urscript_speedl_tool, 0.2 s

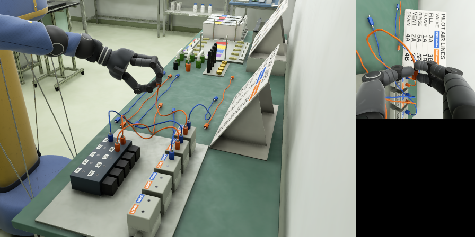R -53 417 985, 89 45 4, 45 -88 -19, 2, tips 0 -15 159, 15 6 161, -15 13 160. Camera 622, 1 49 87, 100 -2 0

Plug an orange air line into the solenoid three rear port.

speedl(in_tool([-0.144, 0.003, -0.094, -0.36, 0.16, 1.61]), a=5)
rq_move(255)
set_thumb([0.000, 0.000, 0.000])
set_index([0.000, 0.000, 0.000])
set_middle([0.000, 0.000, 0.000])
